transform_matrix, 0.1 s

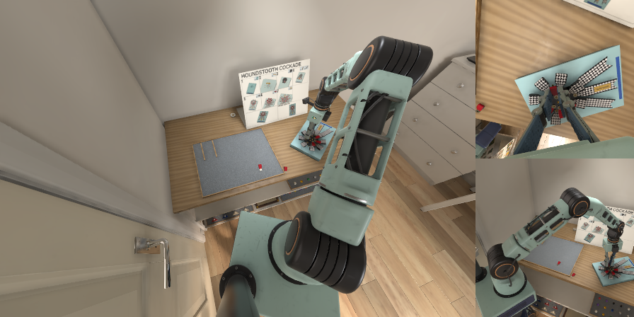R 613 -104 63, -2 -8 -100, 90 -44 2, 15. Base. Camera -14 150 730, 50 11 -86, 22 -98 0
matrix: 0.442 0.897 -0.018 0.613 0.894 -0.442 -0.077 -0.104 -0.077 0.018 -0.997 0.063; gripper: 0.015
base: 0.000 0.000 0.000

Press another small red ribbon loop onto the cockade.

matrix: 0.442 0.897 -0.012 0.613 0.895 -0.441 -0.067 -0.104 -0.066 0.019 -0.998 0.062; gripper: 0.000
